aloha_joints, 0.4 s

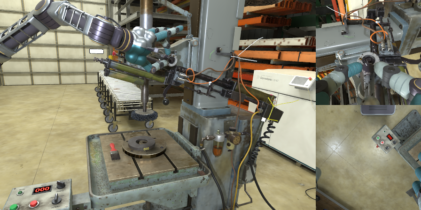R joints -22 13 8 66 -21 110 -66, 548 -145 833, 0 0 -100, 0 100 0, 202, tips 0 -119 232, 37 116 235, 0 116 235, -37 116 235. L joints 7 50 23 65 -114 90 99, 946 505 614, 30 92 -25, -21 -19 -96, 23, tips 0 27 232, 37 -141 225, 0 -25 234, -37 -125 232. Torso joints 224. Camera 1340 -416 648, -40 88 -26, 91 42 3
[0.126, 0.878, 0.399, 1.141, -1.991, 1.563, 1.721, 0.11, 0.000, 0.027, 0.232, 0.037, -0.141, 0.225, 0.000, -0.025, 0.234, -0.037, -0.125, 0.232, -0.376, 0.230, 0.142, 1.154, -0.358, 1.916, -1.149, 1.00, 0.000, -0.119, 0.232, 0.037, 0.116, 0.235, 0.000, 0.116, 0.235, -0.037, 0.116, 0.235, 0.224]

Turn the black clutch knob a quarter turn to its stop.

[0.122, 0.893, 0.456, 0.973, -1.838, 1.554, 1.476, 0.04, 0.000, 0.018, 0.228, 0.037, -0.143, 0.224, 0.000, -0.010, 0.229, -0.037, -0.125, 0.232, -0.376, 0.232, 0.142, 1.153, -0.359, 1.916, -1.150, 1.00, 0.000, -0.119, 0.232, 0.037, 0.116, 0.235, 0.000, 0.116, 0.235, -0.037, 0.116, 0.235, 0.224]
